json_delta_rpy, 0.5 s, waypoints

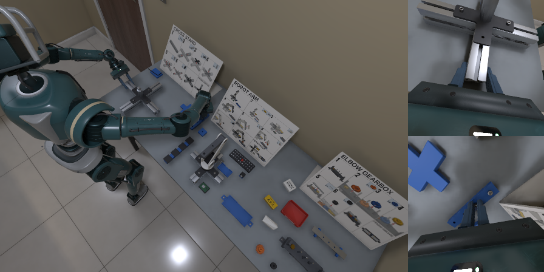R 523 -407 26, 0 1 -100, 71 -70 -1, 8. L 470 113 24, -17 -72 -68, -97 22 0, 40. Base. Camera -97 -740 1158, 41 20 -89, 53 -85 5

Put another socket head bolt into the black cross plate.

{"right": {"position": {"x": -3.1, "y": 9.3, "z": 36.2}, "rotation": {"roll": -0.6, "pitch": -0.6, "yaw": 2.1}, "grip": 0.00}, "left": {"position": {"x": 0.2, "y": 0.0, "z": 0.2}, "rotation": {"roll": 0.0, "pitch": 0.0, "yaw": 0.3}, "grip": 0.25}, "base": {"forward": -0.1, "left": -0.1, "turn_left": 0.0}}
